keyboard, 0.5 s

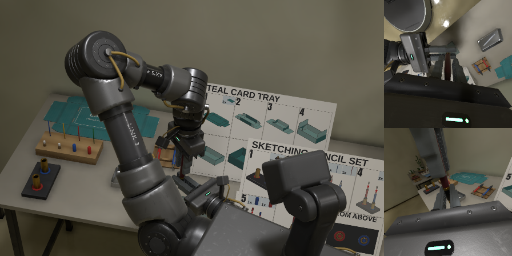R 50 1027 989, -72 0 69, 69 1 72, 10. L 59 972 982, 0 100 0, -53 0 85, 22. Base. Camera 1950, 6 65 76, 100 -9 0

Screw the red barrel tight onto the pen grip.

R> x3 L> q33
